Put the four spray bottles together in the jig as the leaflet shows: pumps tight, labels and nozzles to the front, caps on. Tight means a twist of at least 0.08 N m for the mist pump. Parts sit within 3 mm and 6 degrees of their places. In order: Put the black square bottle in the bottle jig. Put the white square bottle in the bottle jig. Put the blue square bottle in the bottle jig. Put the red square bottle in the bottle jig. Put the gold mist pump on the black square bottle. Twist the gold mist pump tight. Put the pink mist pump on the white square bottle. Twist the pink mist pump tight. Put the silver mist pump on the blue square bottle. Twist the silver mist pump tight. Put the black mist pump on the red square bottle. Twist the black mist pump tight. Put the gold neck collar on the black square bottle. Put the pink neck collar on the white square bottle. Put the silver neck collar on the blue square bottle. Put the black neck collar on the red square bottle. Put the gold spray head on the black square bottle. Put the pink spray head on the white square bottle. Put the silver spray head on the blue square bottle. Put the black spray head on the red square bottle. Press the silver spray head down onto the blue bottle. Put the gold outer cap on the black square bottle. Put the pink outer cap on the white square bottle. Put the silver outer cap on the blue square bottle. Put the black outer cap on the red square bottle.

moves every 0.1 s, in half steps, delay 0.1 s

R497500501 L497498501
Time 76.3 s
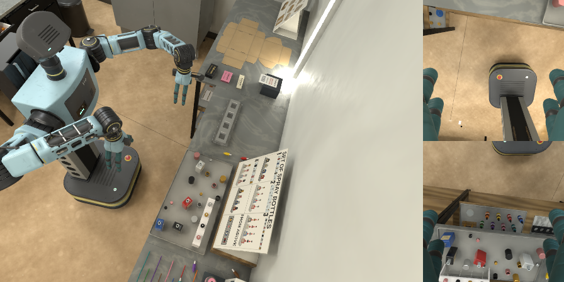C559 R442727363500600500520500598112t519434631i519566631m481566631r481434631e381670317 L498729449500600500481500402112t519566631i519434631m481434631r481566631e457705507

R497494501 L497494501
R497484501e502484501 L497484501e501484498
R499466502e503466502 L499468502e501468498
R499450502e503452502 L499450502e501452498
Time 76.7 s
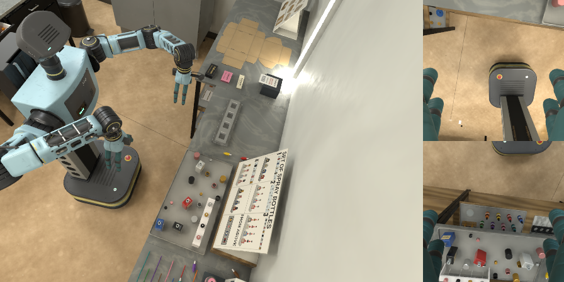C559 R442725363500600501520500598112t519434631i519566631m481566631r481434631e381669317 L498728449500600500481500402112t519566631i519434631m481434631r481566631e458704507

R497438501e502446501 L499438502e501446496
R497436501e502444501 L497436501e501442496
R497438501e502444501 L497438501e501442496
R497444501e503444502 L497444501e501446498
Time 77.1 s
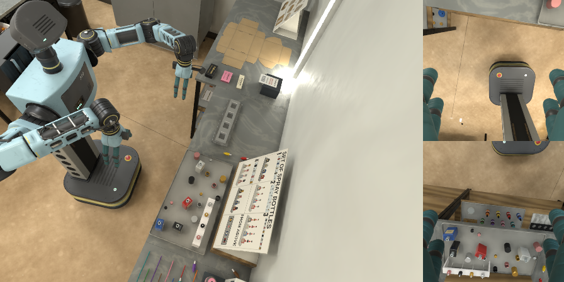C559 R442716363500600501520499598112t519434631i519566631m481566631r481434631e381661317 L498718449500600500481500402112t519566631i519434631m481434631r481566631e458696506

R497444501e503444502 L497444501e501446498
R499444502e502444501 L497444501e501446498
R499446502e503446502 L497444501e501446498
R497452501e503448499 L497450501e500450500
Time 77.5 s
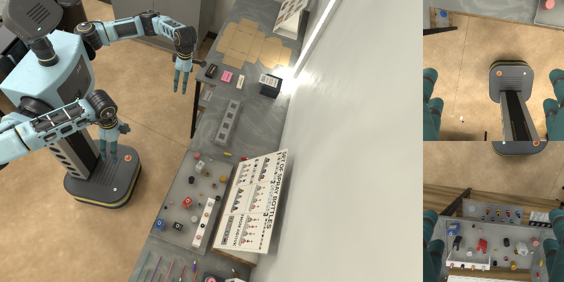C559 R442706363500600500520500598112t519434631i519566631m481566631r481434631e381651317 L498709449500600500481500402112t519566631i519434631m481434631r481566631e458686506

R497464501e504452498 L497462501e501456503
R497478501
L499492502
hold
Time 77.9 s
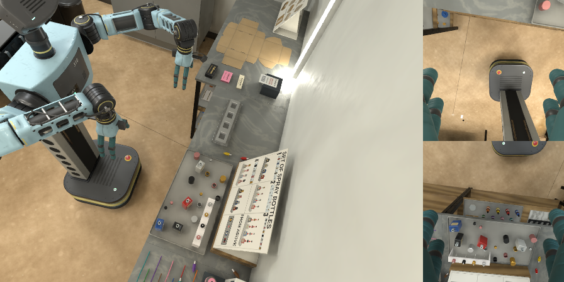C559 R442701363500600500520500598112t519434631i519566631m481566631r481434631e381643317 L497703449500600500481500402112t519566631i519434631m481434631r481566631e458679507

hold
hold
hold
B501500497
B505500489
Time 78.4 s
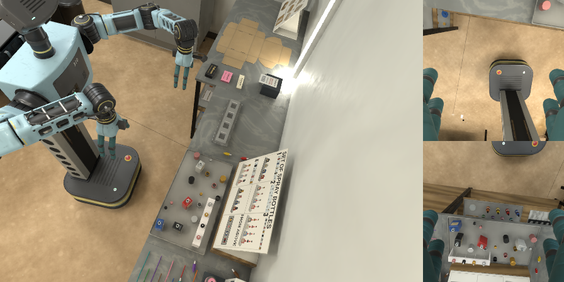C559 R442700363500600500520500598112t519434631i519566631m481566631r481434631e381643317 L498703449500600500481500402112t519566631i519434631m481434631r481566631e458678507

B510500478
B515500467
B519499457
B523499448
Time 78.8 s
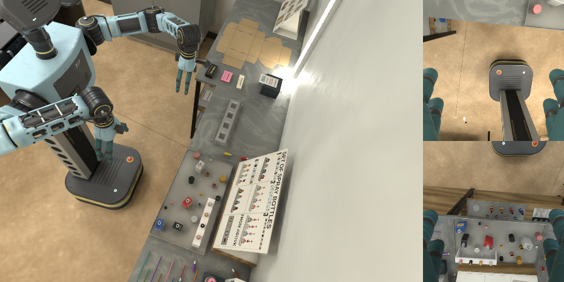C559 R442700358500600500526500597112t519434631i519566631m481566631r481434631e378643315 L502703440500600500475500403112t519566631i519434631m481434631r481566631e466678500

B526498440
B529498434
B532498429
B534498424
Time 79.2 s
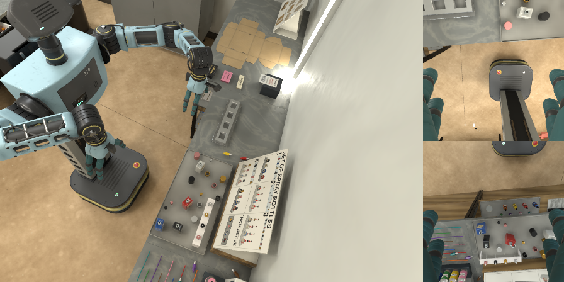C559 R439700342500600500542500591112t519434631i519566631m481566631r481434631e368643312 L513703412500600500458500409112t519566631i519434631m481434631r481566631e488678477

B534498422
B534497422
B534497423
B533498426
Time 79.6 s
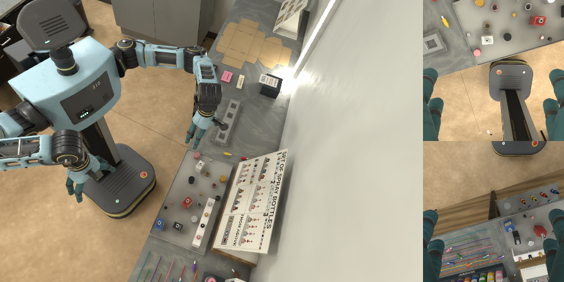C559 R430700322500600501562500578112t519434631i519566631m481566631r481434631e354643309 L519703373500600500438500422112t519566631i519434631m481434631r481566631e510678443

B531498430
B528498436
B525499444
B521499452
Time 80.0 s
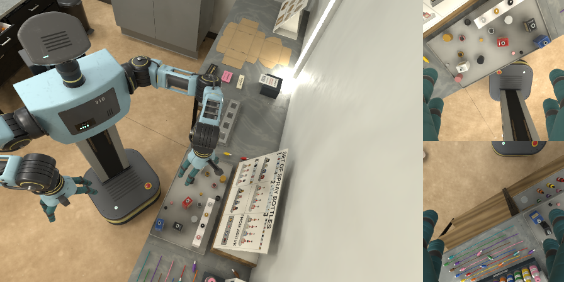C559 R419700306500600501578500563112t519434631i519566631m481566631r481434631e342643310 L516703337500600500422500437112t519566631i519434631m481434631r481566631e522678407

B517499461
B513500471
B508500482
B503500492
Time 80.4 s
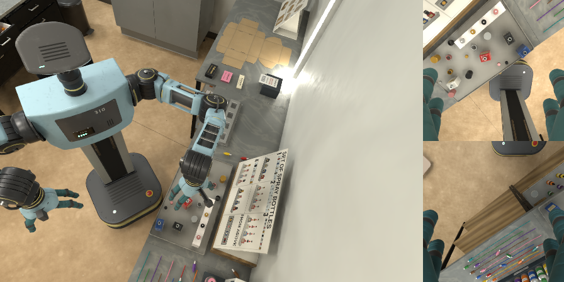C559 R410700299500600501585499553112t519434631i519566631m481566631r481434631e335643312 L511703317500600500415500447112t519566631i519434631m481434631r481566631e526678386

hold
hold
hold
hold
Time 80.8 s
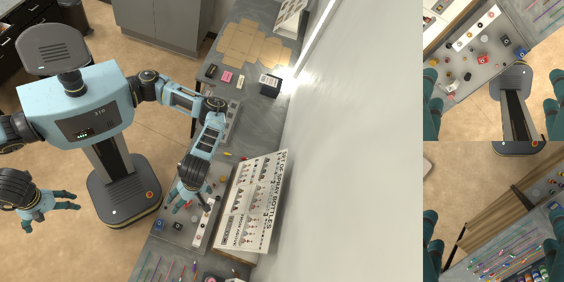C559 R409700298500600501586500552112t519434631i519566631m481566631r481434631e334643312 L510703315500600500414500448112t519566631i519434631m481434631r481566631e526678384

hold
hold
hold
hold
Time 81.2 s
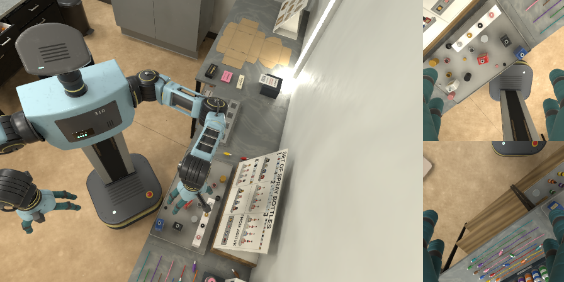C559 R409700298500600501586500552112t519434631i519566631m481566631r481434631e334643312 L510703315500600500414500448112t519566631i519434631m481434631r481566631e526678384

L497512501500496500500t500488500i500512500m500512500r500488500e501498503
L494528498500492500500e503494507
L490560493500482500500t500489500i500511500m500511500r500489500e505496511
L487588491500474500500t500489499i500510499m500510499r500489499e506510509
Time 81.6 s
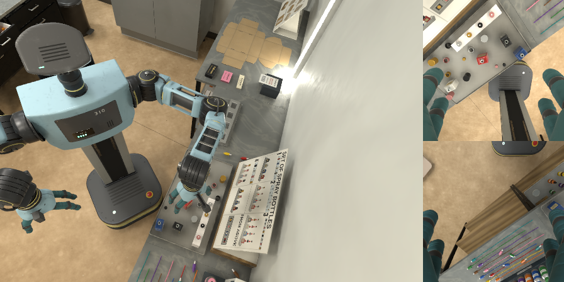C559 R409700298500600501586500552112t519434631i519566631m481566631r481434631e334643312 L510705315500600500415500447098t519557632i519442632m481442632r481558632e526678384

L482622488500466500500t500489500i500511500m500511500r500489500
L478644486498460499500t500489500i500511500m500511500r500489500
L476658486497458501500t500495500i500511500m500511500r500490500
L476664486497456501500t500495500i500504500m500504500r500495500
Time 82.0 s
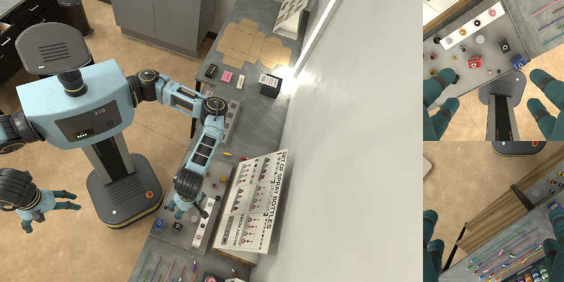C559 R409700298500600501586500552112t519434631i519566631m481566631r481434631e334643312 L507723312500600501426501432073t519544631i519454631m481454631r481546631e527682385

L476664486499456502500i500504500m500504500r500496500
L474662485500456500500t500493500i500508500m500508500r500492500
L476648486498460499500t500499500i500502500m500502500r500498500
L481630490498466499500
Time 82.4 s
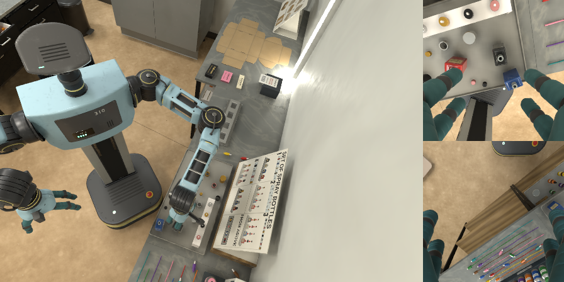C559 R409700298500600501586500552112t519434631i519566631m481566631r481434631e334643312 L503751309500600501446501416061t519538631i519461631m481461631r481539631e525693382

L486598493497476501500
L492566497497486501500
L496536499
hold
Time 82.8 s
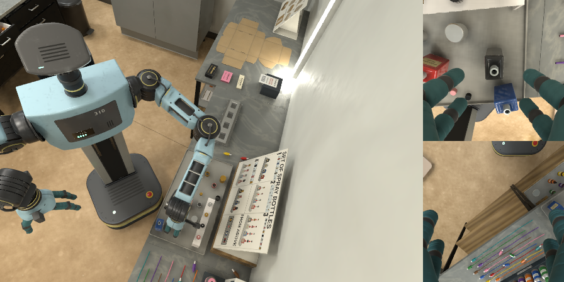C559 R409700298500600501586500552112t519434631i519566631m481566631r481434631e334643312 L501769308500600501460501408060t519538631i519462631m481462631r481538631e522701380

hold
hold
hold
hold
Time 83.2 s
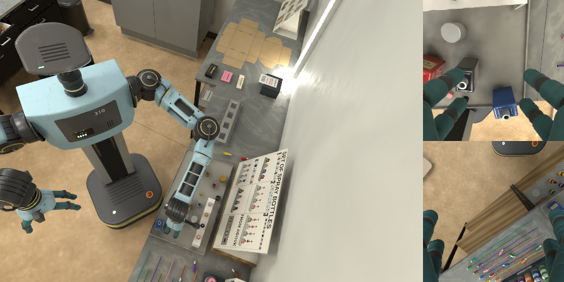C559 R409700298500600501586500552112t519434631i519566631m481566631r481434631e334643312 L501771308500600500461500408061t519538631i519462631m481462631r481538631e522702380

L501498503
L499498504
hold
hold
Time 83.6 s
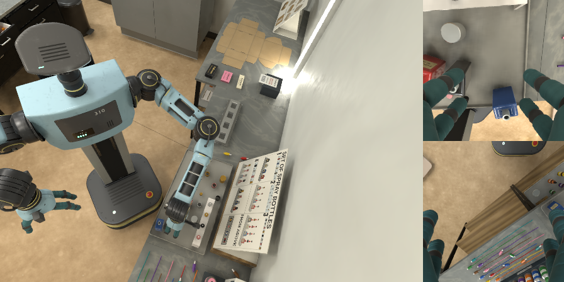C559 R409700298500600501586500552112t519434631i519566631m481566631r481434631e334643312 L501771308500600500461500408061t519538631i519462631m481462631r481538631e522702380

L501498503
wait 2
L499494504500490500500t500495500i500505500m500505500r500495500
L500492507498478499500
L501488510498456499500t500495500i500505500m500505500r500495500
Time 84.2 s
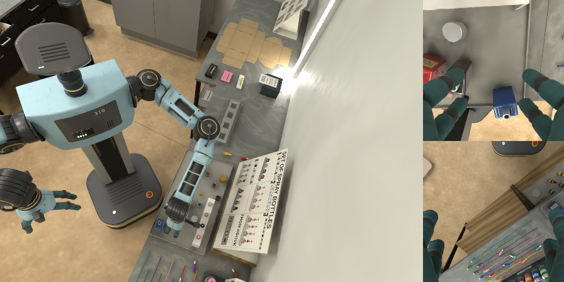C559 R409700298500600501586500552112t519434631i519566631m481566631r481434631e334643312 L501771308500600500463500407056t519536631i519464631m481464631r481536631e522702380

L500488514500434500500t500495500i500505500m500505500r500495500
L500488519500408500500t500495500i500505500m500505500r500495500
L500488522500388500500t500493499i500511498m500511498r500489498
L501488524500378500500t500499500i500502500m500502500r500498500
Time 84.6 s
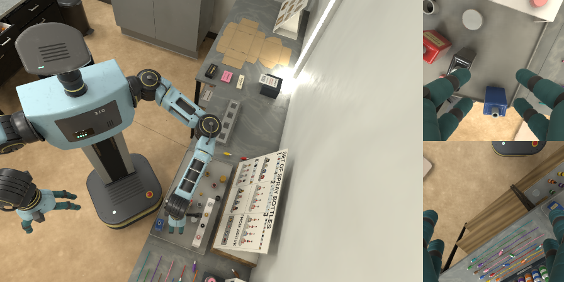C559 R409700298500600501586500552112t519434631i519566631m481566631r481434631e334643312 L501769310500600500503500400044t519530631i519469631m481469631r481530631e524702382

L502488526500372500500
L502490526500370500500t500501500
L502492526502370501500i500499500m500499500
L501494527502370501500
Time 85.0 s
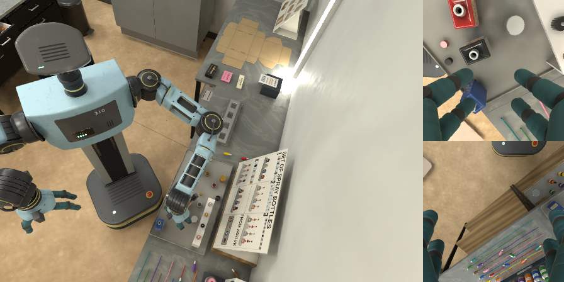C559 R409700298500600501586500552112t519434631i519566631m481566631r481434631e334643312 L501767314501600499570499429042t519529631i519471631m481471631r481529631e525703386

L501494527500368500500
L500494526500368500500
L502494526500368500500
L501498524499370502500
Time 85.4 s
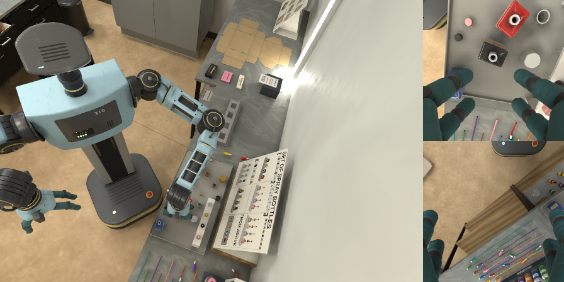C559 R409700298500600501586500552112t519434631i519566631m481566631r481434631e334643312 L501766318501600500600499497041t519529631i519471631m481471631r481529631e527705390

L501500524499374502500
L502502523500386500500
L501504520502404501500
L500512514502434501500
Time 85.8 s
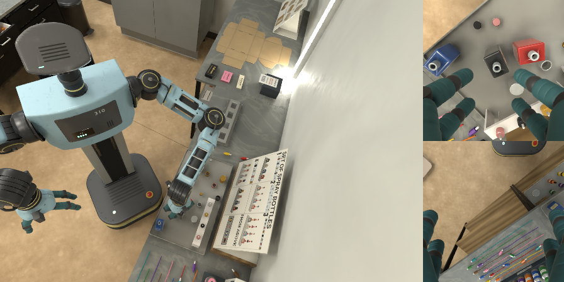C559 R409700298500600501586500552112t519434631i519566631m481566631r481434631e334643312 L502766322500600500578500563041t519529631i519471631m481471631r481529631e528707394

L499518509500462500500
L499516504
hold
hold
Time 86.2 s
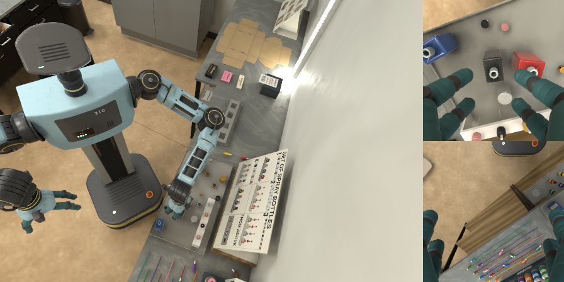C559 R409700298500600501586500552112t519434631i519566631m481566631r481434631e334643312 L502769323500600500561500579041t519529631i519471631m481471631r481529631e528708395

hold
hold
L499504502500496500500t500498500i500504499m500504499r500496499
L499514502500492500500t500494499i500511498m500511498r500489498
L499532502t500497500i500504499m500504499r500495499
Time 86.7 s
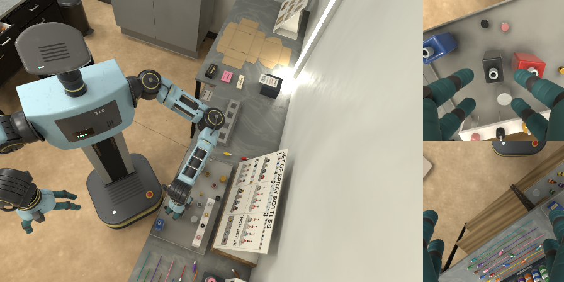C559 R409700298500600501586500552112t519434631i519566631m481566631r481434631e334643312 L502770323500600500560500580038t519528631i519473631m481473631r481527631e528709395

L499548502t500500501i500498501m500498501r500501501
L502560501t500502501
L501562503r500504501
L501556503r500502500
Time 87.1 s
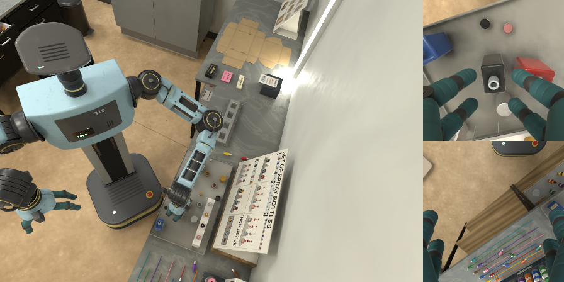C559 R409700298500600501586500552112t519434631i519566631m481566631r481434631e334643312 L502778323500600500558500581036t519526631i519474631m481474631r481525631e526711395

L499544502
L499528502
hold
hold
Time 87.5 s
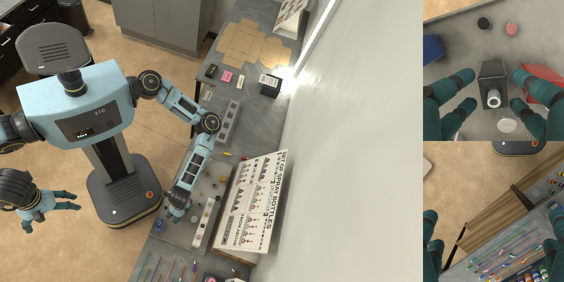C559 R409700298500600501586500552112t519434631i519566631m481566631r481434631e334643312 L502785323500600500558500581037t519526631i519473631m481473631r481527631e525714394

hold
hold
Lt500494500i500505500m500505500r500495500
hold
Lt500494500i500505500m500505500r500495500
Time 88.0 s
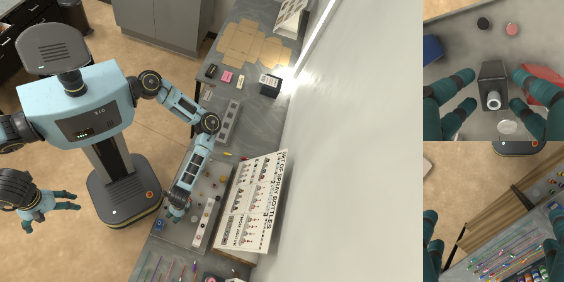C559 R409700298500600501586500552112t519434631i519566631m481566631r481434631e334643312 L502785323500600500558500581035t519525631i519474631m481474631r481526631e525715395

Lt500494500i500501500m500505500r500499500
Lt500499500m500505500r500501500
Lt500498499i500503499m500502499r500498499
Lt500493497i500513496m500510496r500488496
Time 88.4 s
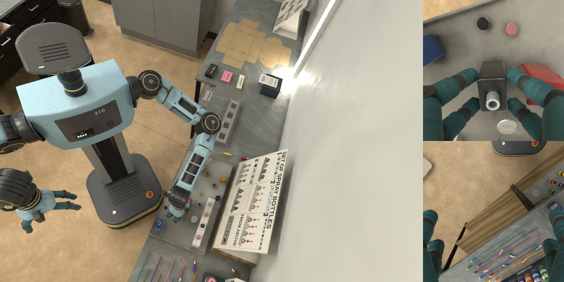C559 R409700298500600501586500552112t519434631i519566631m481566631r481434631e334643312 L502785323500600500558500581028t519520632i519476632m481479632r481523631e525715395

L499498502t500486495i500522493m500519493r500478493
L499486502t500483493i500526489m500524490r500474490
L501470503r500476491
L502442508
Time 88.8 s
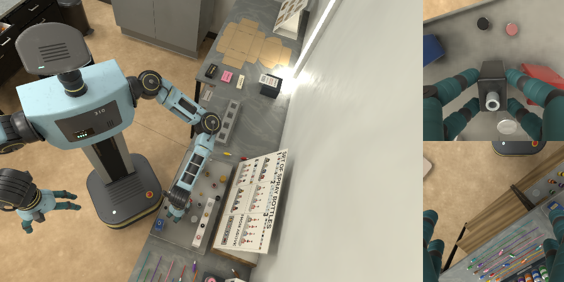C559 R409700298500600501586500552112t519434631i519566631m481566631r481434631e334643312 L502785323500600500558500581024t519518631i519478631m481480631r481521631e525715395

L505416518m500524490e522460514
L517394540i500525490e531450540
L530384568500498500500
L542392597502494501500
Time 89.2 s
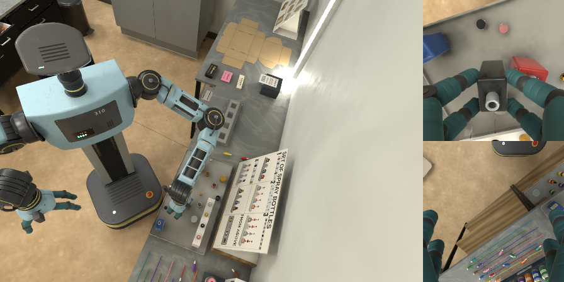C559 R409700298500600501586500552112t519434631i519566631m481566631r481434631e334643312 L503773326501600500558500581024t519518630i519478631m481480631r481520631e528709398

L552408618502492501500
L558430634502486501500
L560446642502482501500
L562462646502476501500
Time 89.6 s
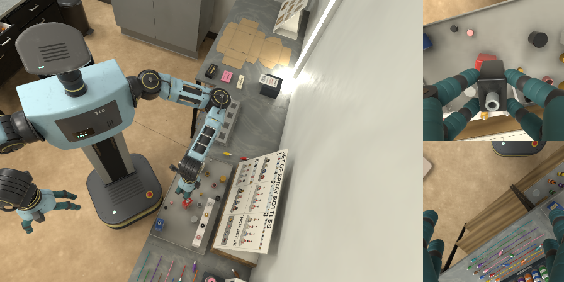C559 R409700298500600501586499552112t519434631i519566631m481566631r481434631e334643312 L511757343500600499555501584024t519518630i519478631m481480631r481520631e533700417

L562472649502472501500
L563482652504464501500
L563488652504460501500
L565496653503454499500e416430631
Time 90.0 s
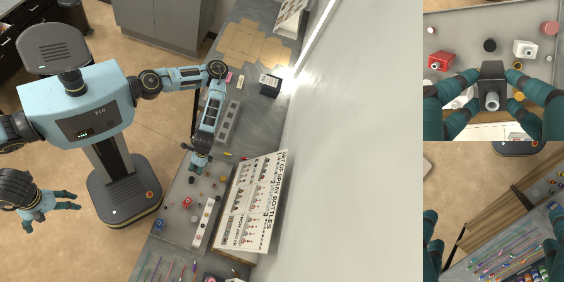C559 R410700298500600501586500552112t519434631i519566631m481566631r481434631e334643312 L522752368500600499541501591024t519518630i519478631m481480631r481520631e529688444

L565500653502448501500
L563504652502442501500
L563506652502438501500
L564510650501432498500
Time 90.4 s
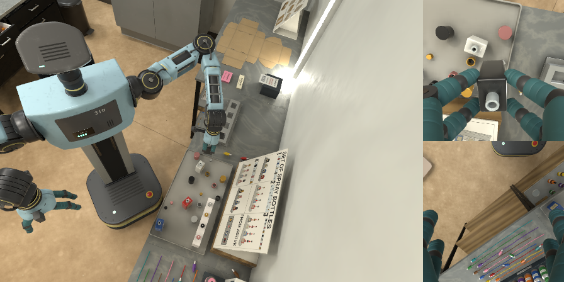C559 R410700298500600501586500552112t519434631i519566631m481566631r481434631e334643312 L532752393499600499513501599024t519518630i519478631m481480631r481520631e514677465

L562512649501428498500e421470546
L562516649501424498500
L562518649503422499500
L562522649503424499500
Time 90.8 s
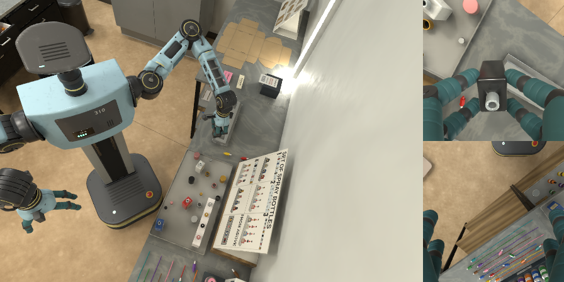C559 R410700298500600501586500552112t519434631i519566631m481566631r481434631e334643312 L543754418500600499473501596024t519518630i519478631m481480631r481520631e499671474

L562524649503428499500e475500512
L562526649501436498500e486512510
L563528647501442498500e498520506
L563530647501448498500e512524500
